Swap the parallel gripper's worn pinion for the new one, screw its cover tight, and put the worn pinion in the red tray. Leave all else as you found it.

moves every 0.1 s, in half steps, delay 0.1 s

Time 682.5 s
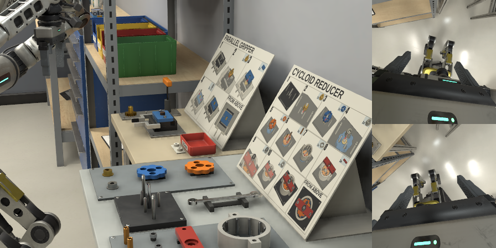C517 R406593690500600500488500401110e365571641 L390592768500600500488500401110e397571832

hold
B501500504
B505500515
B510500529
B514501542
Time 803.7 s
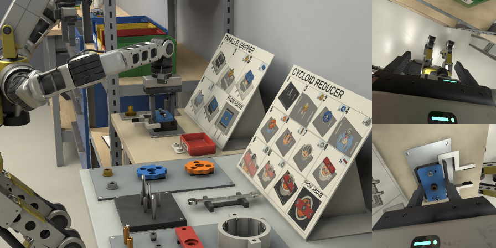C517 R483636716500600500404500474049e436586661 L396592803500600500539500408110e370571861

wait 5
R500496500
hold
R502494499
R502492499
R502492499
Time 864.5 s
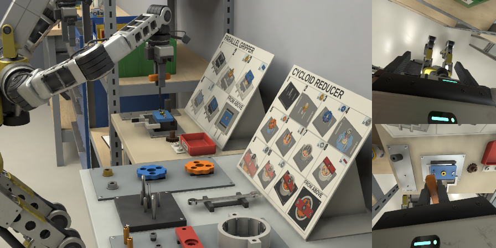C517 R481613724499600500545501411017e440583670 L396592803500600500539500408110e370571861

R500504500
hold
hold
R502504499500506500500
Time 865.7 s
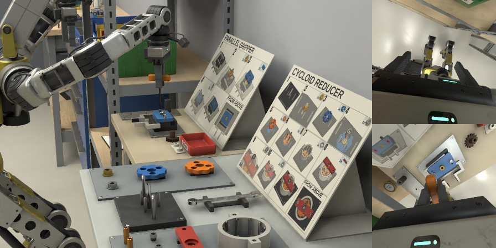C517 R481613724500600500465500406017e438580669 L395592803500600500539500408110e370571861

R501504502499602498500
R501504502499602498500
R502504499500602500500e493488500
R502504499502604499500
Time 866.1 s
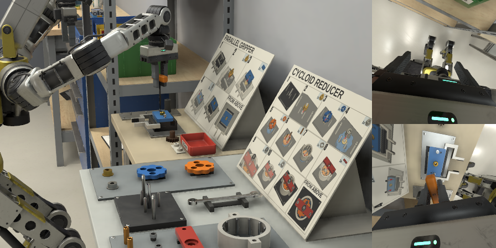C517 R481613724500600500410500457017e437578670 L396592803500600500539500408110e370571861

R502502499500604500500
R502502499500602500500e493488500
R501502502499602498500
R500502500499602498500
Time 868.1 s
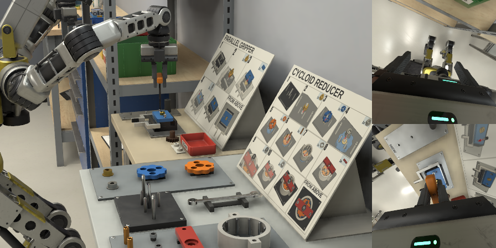C517 R480613724500600501600500499017e432569671 L396592803500600500539500408110e370571861

R500502500499520498500
hold
R502502499500502500500
hold
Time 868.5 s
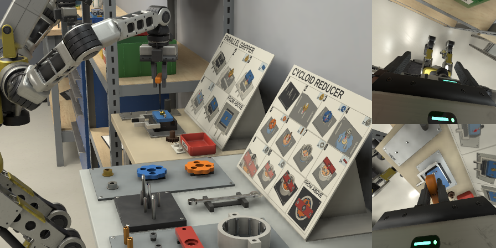C517 R480613724500600500599500490017e432569671 L396592803500600500539500408110e370571861

hold
R502500499
R502496499
R502494499
R500490500
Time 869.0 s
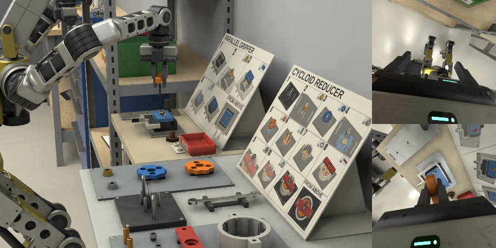C517 R480613724499600501599501490017e432569671 L396592803500600500539500408110e370571861

hold
R500494500499498498500
R500498500500492500500
R498500501500484500500
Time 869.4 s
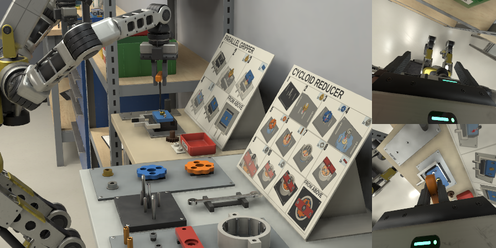C517 R481612724500600500600500490017e432569672 L396592803500600500539500408110e370571861

R500502500500460500500
R500500500500434500500
R500500500500414500500
R500500500500402500500
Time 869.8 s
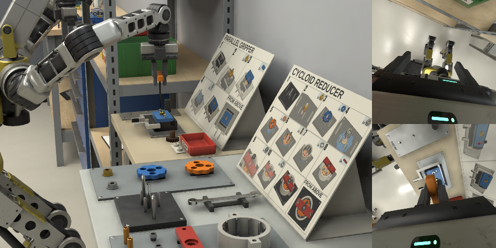C517 R480612724500600500598500521017e433570671 L396592803500600500539500408110e370571861

R500500500500396500500
R500500500500394500500
R501500502500394500500
R500500503499394498500e506508501
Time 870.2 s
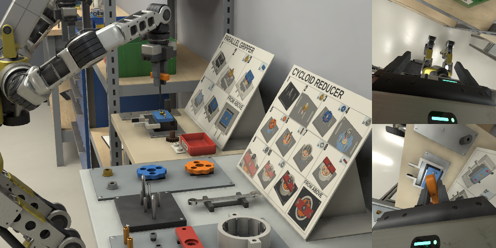C517 R481612724500600500546500589017e436575670 L396592803500600500539500408110e370571861

R500500500500394500500
R500500500500394500500
R500502500500394500500
R500500500500392500500e504506499
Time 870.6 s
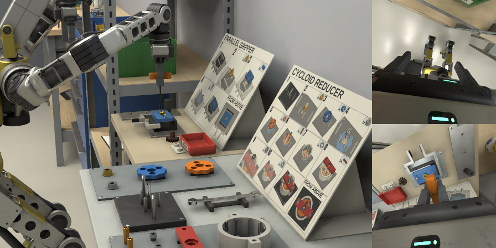C517 R481612724500600500467500594017e437578670 L396592803500600500539500408110e370571861

R500498500500392500500
R500498500500394500500
R500502500500394500500
R501500502500394500500e504510499
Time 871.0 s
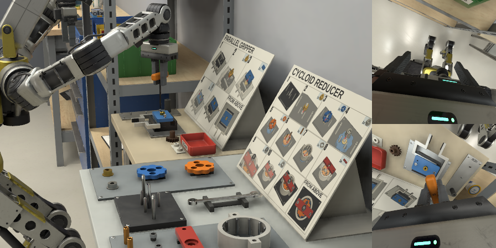C517 R481612724500600500409500540017e439580670 L396592803500600500539500408110e370571861

R500500500500394500500
R498500501500394500500
R499502498500394500500e503504500
R502500499500394500500
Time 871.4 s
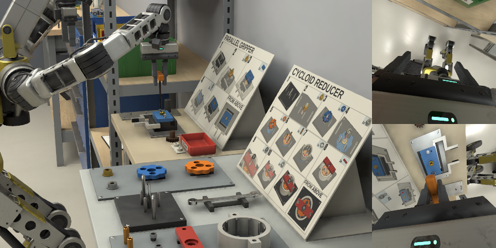C517 R481612724500600500404500471017e440582670 L396592803500600500539500408110e370571861

R500498500500394500500e498494501
R500500500500394500500
R500498500500392500500
R500500497500394500500e497496500
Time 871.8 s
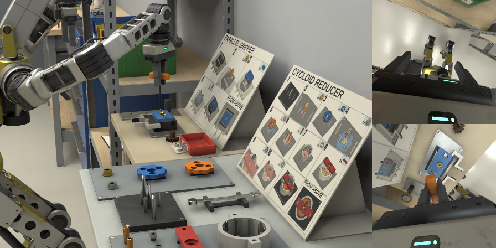C517 R481612724500600500465500406017e440582670 L396592803500600500539500408110e370571861

R499500498500406500500
R498498501500418500500e498496501
R501502502498438501500
R500500500500458500500
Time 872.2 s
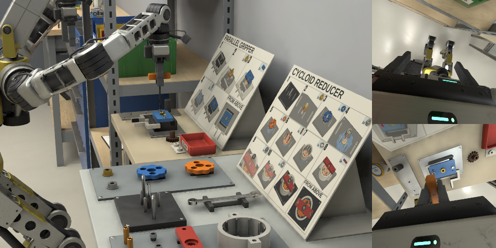C517 R480612724500600500526500404017e439581670 L396592803500600500539500408110e370571861

R500502500500478500500
hold
hold
hold
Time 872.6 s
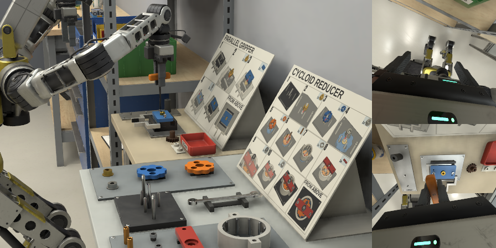C517 R481612724500600500545500411017e440582670 L396592803500600500539500408110e370571861

hold
R500502500
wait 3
R500502500
R500504500
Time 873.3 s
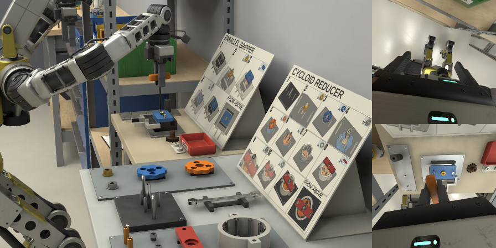C517 R481612724500600500545500411017e440582670 L396592803500600500539500408110e370571861

R500504500
R500504500
R500506500
hold
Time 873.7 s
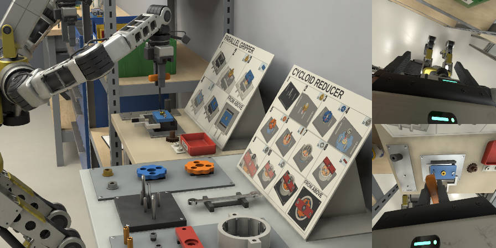C517 R480613724499600500545500411017e440582670 L396592803500600500539500408110e370571861

R500502500
R500504500
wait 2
R500504500500506500500
R500504500500514500500
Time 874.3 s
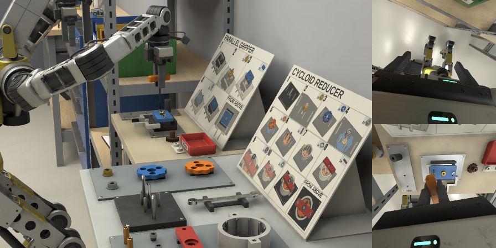C517 R480613724500600500545500411017e440582670 L396592803500600500539500408110e370571861

R500504500500528500500
R500504500500542500500
R501504502500556500500
R501504502500570500500e494490499
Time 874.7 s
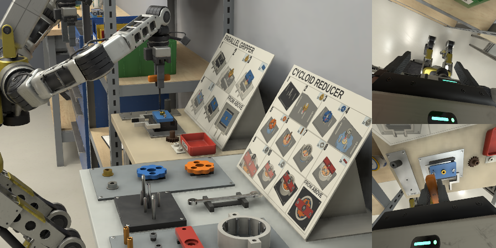C517 R480613724500600500520500402017e439582669 L396592803500600500539500408110e370571861

R501504502500584500500
R501504502500596500500
R500504500502600499500
R500504500502602499500e490488497
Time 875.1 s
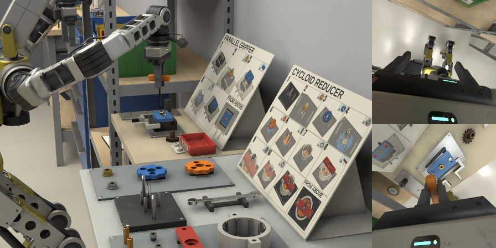C517 R480613724500600499456499410017e439580670 L396592803500600500539500408110e370571861

R501504502500602500500
R501502502500602500500
R501502502500602500500
R500502500502602499500e492488499
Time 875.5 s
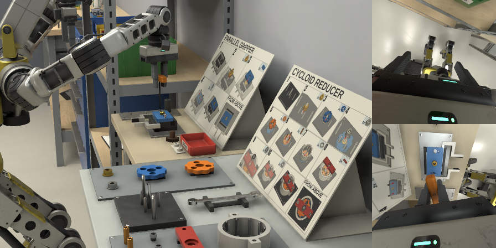C517 R480613724500600499406500467017e437578670 L396592803500600500539500408110e370571861

R502502499502602499500
R503502500500602500500
R503502500500602500500
R503502500500602500500e490486500
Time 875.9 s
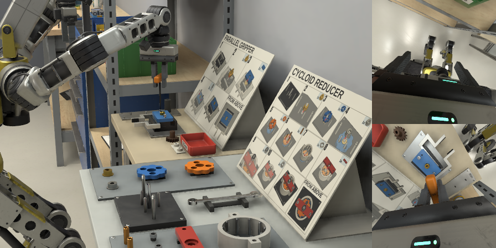C517 R481613724499600499410500543017e436575670 L396592803500600500539500408110e370571861

R502502499502600499500
R501502502499600498500
R500502500499602498500e491484504
R502502499500602500500
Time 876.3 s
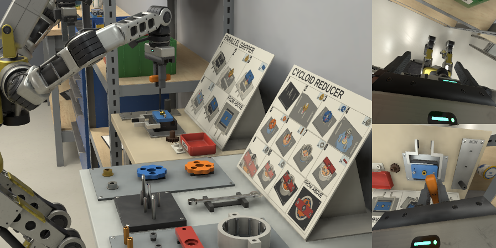C517 R481613724500600499465500594017e434572671 L396592802500600500539500408110e370571861

R502502499502600499500
R502502499500600500500e499500498
R500502500499602498500
R500502500499602498500e502502499
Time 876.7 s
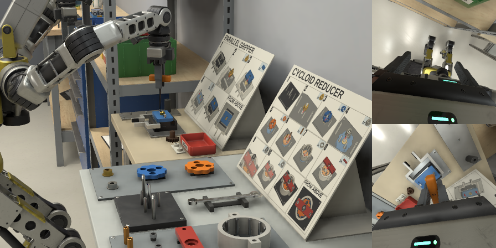C517 R480613724500600500532500595017e433571671 L396592803500600500539500408110e370571861

R502502499500600500500
R502502499500598500500
R502502499500588500500e502504499
R502502499500576500500
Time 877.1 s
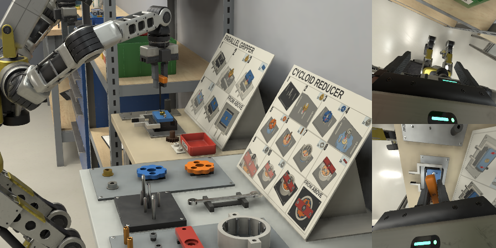C517 R480613724500600500589500546017e433570671 L396592803500600500539500408110e370571861

R502502499500562500500
R500502500499550498500
R500502500499534498500
R502502499500518500500
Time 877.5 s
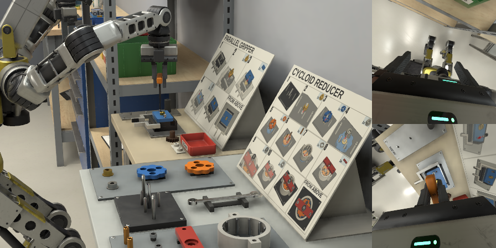C517 R480613724500600500600500496017e433570671 L396592803500600500539500408110e370571861

R502502499500508500500
hold
hold
R501500502
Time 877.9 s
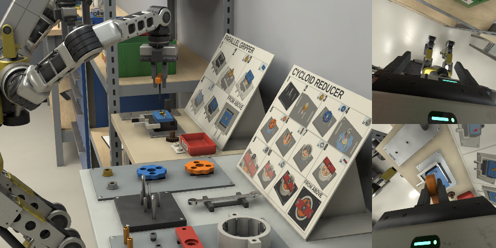C517 R480613724500600500599500490017e433570671 L396592803500600500539500408110e370571861

R501496502
R500494500
R500492500
R502492499
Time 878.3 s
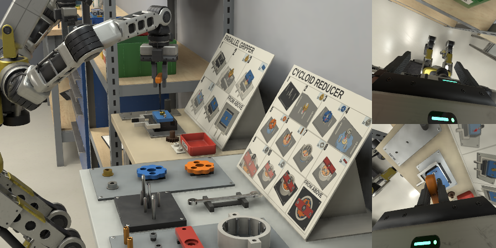C517 R480613724500600500599500490017e433570671 L396592803500600500539500408110e370571861

R502494499
R500498500500494500500
R498500501500482500500
R500500500500458500500
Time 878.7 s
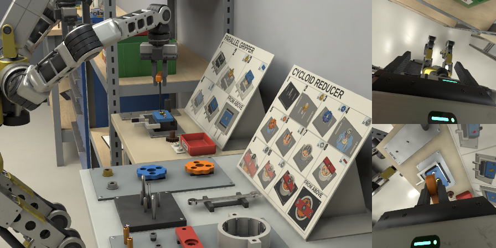C517 R480612724500600500600500496017e433570671 L396592803500600500539500408110e370571861

R500500500500434500500
R500500500500416500500
R500500500500402500500
R501500502500394500500
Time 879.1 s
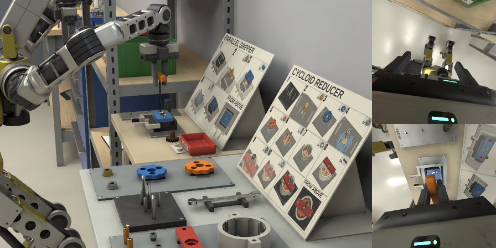C517 R481612724500600500584500555017e434573670 L396592803500600500539500408110e370571861

R501500502500394500500e506508501
R501500502500394500500
R500498503500394500500
R500500500500394500500
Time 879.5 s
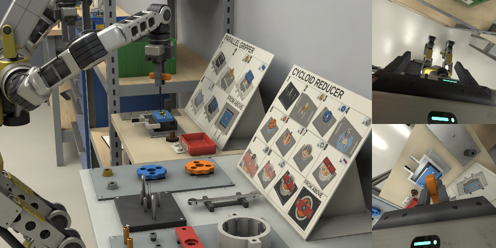C517 R481612724500600500517500599017e436576671 L396592803500600500539500408110e370571861

R500500500500394500500
R500500500500394500500e503506498
R500500500500394500500
R499500498502394499500
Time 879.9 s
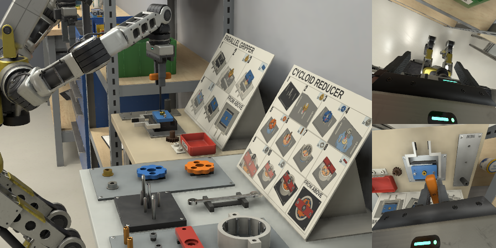C517 R481612724500600500440500580017e438578670 L396592803500600500539500408110e370571861

R498500501500394500500
R498500501500392500500
R501500502500392500500e503506500
R500500500500394500500
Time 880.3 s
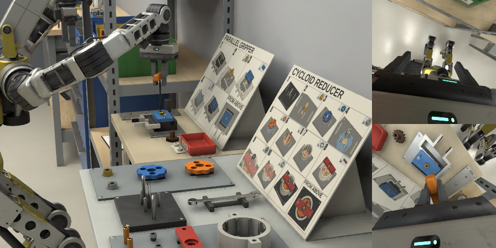C517 R481612724500600500401500511017e439580670 L396592803500600500539500408110e370571861

R498498501500394500500
R497500500500394500500
R499500498500394500500e500498500
R499500498500394500500e496490501
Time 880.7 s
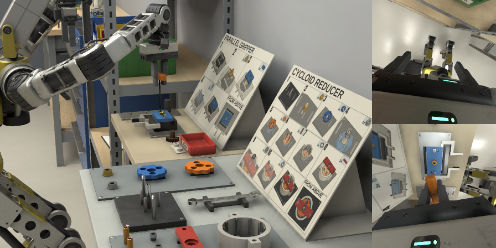C517 R480612724500600500418500443017e440582670 L396592803500600500539500408110e370571861

R500500500500394500500
R502500499500394500500
R502500499500396500500e500498500
R500500500500404500500e494488499
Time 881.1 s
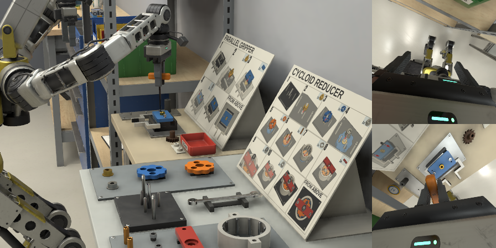C517 R480612724500600500494500400017e440582670 L396592802500600500539500408110e370571861

R498498501500416500500
R500502500500438500500
R502504499500460500500
R502502499500480500500
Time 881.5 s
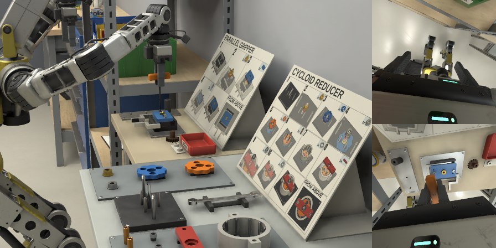C517 R480612724500600500542500409017e440582670 L396592803500600500539500408110e370571861

hold
R500500500500498500500
hold
hold
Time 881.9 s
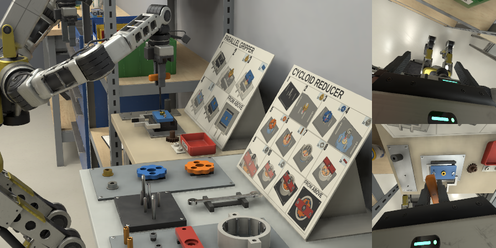C517 R481612724500600500545500411017e440583670 L396592803500600500539500408110e370571861

hold
R497500500
hold
R500500500
hold
R500502500
R500504500
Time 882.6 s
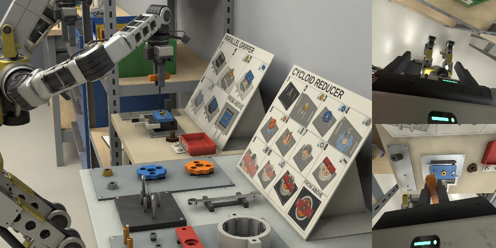C517 R480613724500600500545500411017e440583669 L396592803500600500539500408110e370571861

R500504500
R500504500
R500504500
R500504500
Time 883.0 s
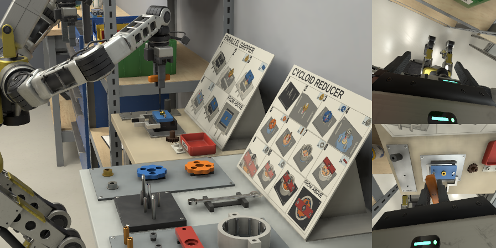C517 R480613724500600500545500411017e440583669 L396592803500600500539500408110e370571861

hold
R501504502
hold
R501504502500500500500
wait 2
R501504502500506500500
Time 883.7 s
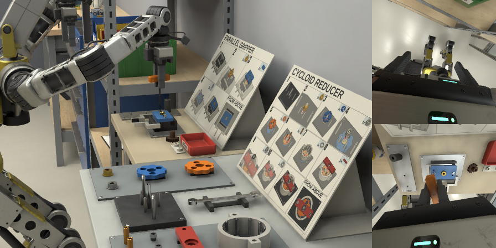C517 R480613724500600500545500411017e440583669 L396592803500600500539500408110e370571861

R501504502500514500500
R500504500502528499500
R500504500502542499500e495494496
R501504502500556500500
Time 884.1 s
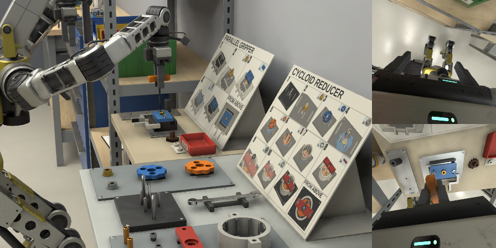C517 R480613724500600500526500403017e439582669 L396592802500600500539500408110e370571861

R500504503500570500500
R501504502500586500500
R502504499503596500500e493490497
R502504499503600500500
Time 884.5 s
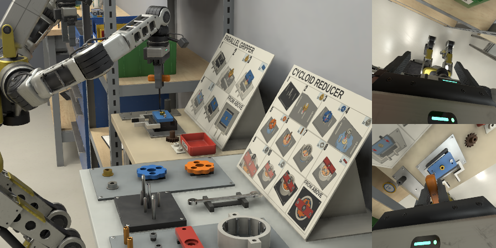C517 R480614724500600500465500406017e439580669 L396592803500600500539500408110e370571861

R500504500500602500500
R500504500500602500500
R500504500500602500500e493488500
R500504500500602500500
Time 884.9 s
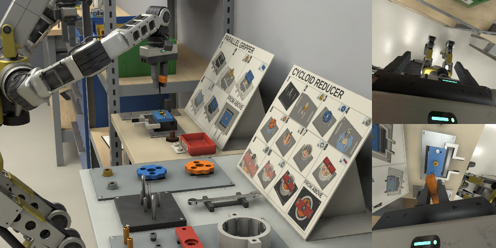C517 R480614724501600500410501457017e437578669 L396592803500600500539500408110e370571861

R500504500500602500500
R502504499501604502500e494488502
R502504499501604502500
R501504502498602501500
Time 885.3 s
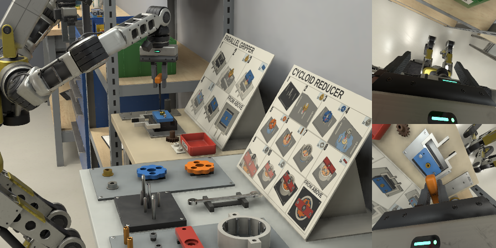C517 R480614724500600501406500534017e436576669 L396592803500600500539500408110e370571861

R501504502498602501500
R500504500500602500500e491486501
R499504498502602499500
R500504500500602500500
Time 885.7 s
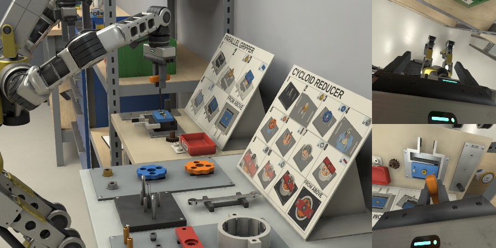C517 R480614724501600500456500590017e434573670 L396592803500600500539500408110e370571861

R499502498501602502500e492484506
R500502500500602500500
R500502500500602500500e500498503
R502502499500602503500
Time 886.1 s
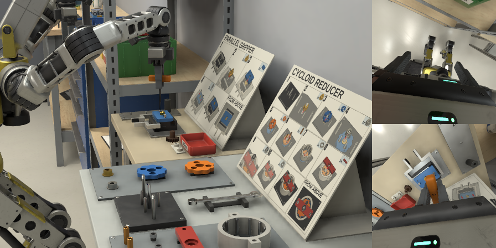C517 R480614724501600500523500597017e433571671 L396592803500600500539500408110e370571861

R499502498501602502500e502502499
R499502498500600500500
R499502498500596500500
R500502500498588501500e504506499
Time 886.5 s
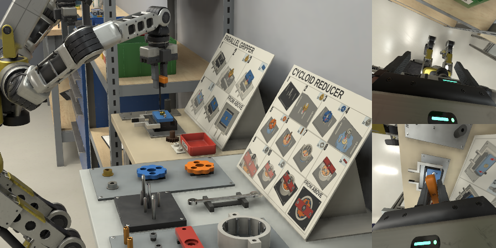C517 R480614724500600501584499554017e433571670 L396592802500600500539500408110e370571861

R500502500498578501500
R500502497501564502500
R500502500500548500500
R499502498500532500500
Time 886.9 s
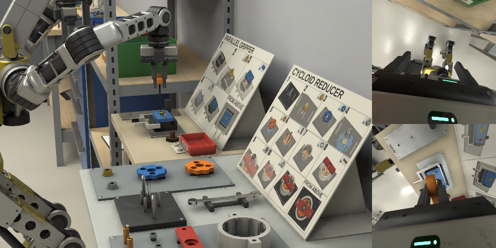C517 R480614724500600500600500499017e433571670 L396592803500600500539500408110e370571861

R499502498500520500500
hold
R500502500498502501500
hold
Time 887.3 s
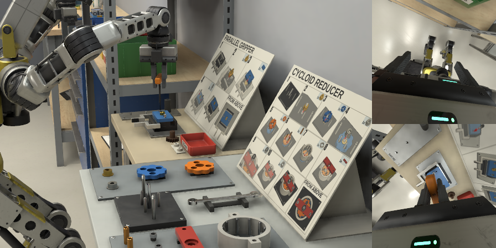C517 R480614724500600501599500489017e432571670 L396592803500600500539500408110e370571861

hold
R500500500
R500498500
R500494500
R500490500
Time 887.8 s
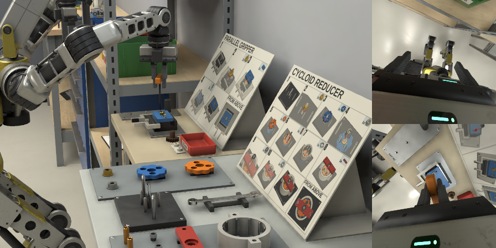C517 R480614724500600500599500490017e433570671 L396592803500600500539500408110e370571861

R500488500
R500490500500498500500
R500492497500492500500
R503494493500484500500
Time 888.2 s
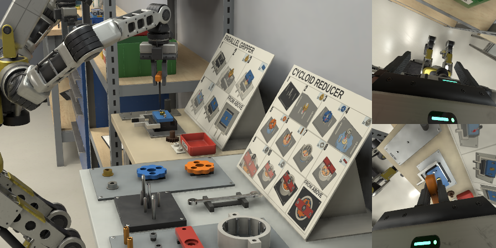C517 R480611723500600500600500492017e432570671 L396592803500600500539500408110e370571861

R505494487500474500500
R506496481500466500500
R507496475500464500500
R509498471500464500500
